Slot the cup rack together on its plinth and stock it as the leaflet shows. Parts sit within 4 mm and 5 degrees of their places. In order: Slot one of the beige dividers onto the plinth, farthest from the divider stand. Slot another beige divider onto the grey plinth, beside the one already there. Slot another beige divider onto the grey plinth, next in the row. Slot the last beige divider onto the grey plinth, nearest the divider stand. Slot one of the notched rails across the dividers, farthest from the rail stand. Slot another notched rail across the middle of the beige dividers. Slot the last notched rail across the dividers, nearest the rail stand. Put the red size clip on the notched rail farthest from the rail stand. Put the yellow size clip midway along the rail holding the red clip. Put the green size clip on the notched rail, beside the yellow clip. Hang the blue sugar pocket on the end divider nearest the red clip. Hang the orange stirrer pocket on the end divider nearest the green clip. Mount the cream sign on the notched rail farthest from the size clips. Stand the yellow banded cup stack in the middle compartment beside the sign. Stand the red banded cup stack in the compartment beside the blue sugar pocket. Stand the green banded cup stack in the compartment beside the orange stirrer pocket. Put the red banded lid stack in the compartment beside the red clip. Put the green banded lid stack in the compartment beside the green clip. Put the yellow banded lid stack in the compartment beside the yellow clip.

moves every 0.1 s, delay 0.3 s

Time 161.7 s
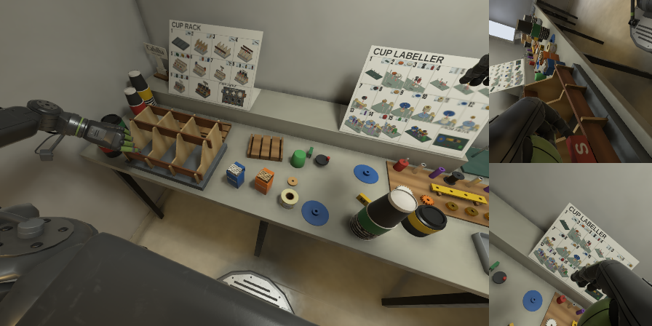C552 R599544315500600500534500594096t515488623i521606624m504606625r487607622l472604602e629547250 L404624358519586547407501535022t514479624i514429625m506455563r490457556l478459551e380552279 E520552

L500503499
L500504499
L501503499
L501503499
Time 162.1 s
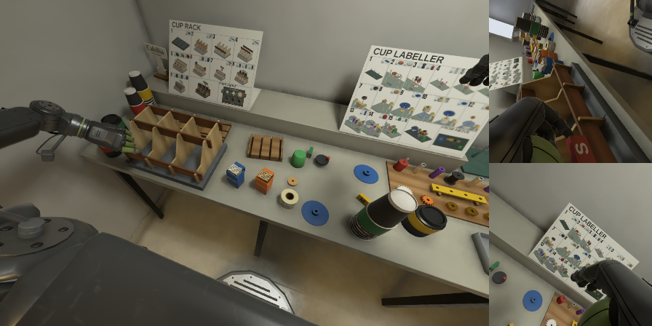C552 R599544315500600500534500594096t515488623i521606624m504606625r487607622l472604602e629547250 L404626358517587546406500534022t514479624i514429625m506455563r490457556l478459551e380553280 E520552

L501502499
hold
hold
hold
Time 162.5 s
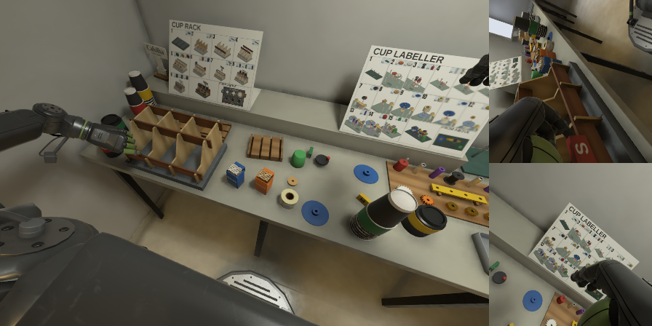C552 R599544315500600500534500594096t515488623i521606624m504606625r487607622l472604602e629547250 L404628358517587546406501534022t514479624i514429625m506455563r490457556l478459551e381553281 E520552

Lt500494499i501506499
Lt500499500i500501500
Lt500502500i500498500
Lt500504500i500496500
Lt500506500i500493500m500501503r500501502l500501501
